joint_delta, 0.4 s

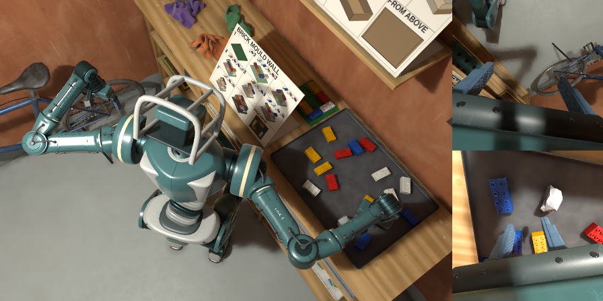R joints 77 141 -77 97 101 -93 -25, 38 -658 81, 1 0 -100, 30 95 0, 46. L joints 90 115 -62 135 110 -109 23, 200 424 118, 0 0 -100, 0 100 0, 110. Torso joints 255. Base. Camera -392 -274 1320, 40 13 -91, 29 -96 0

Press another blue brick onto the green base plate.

R512523462414485510446500 B500500500
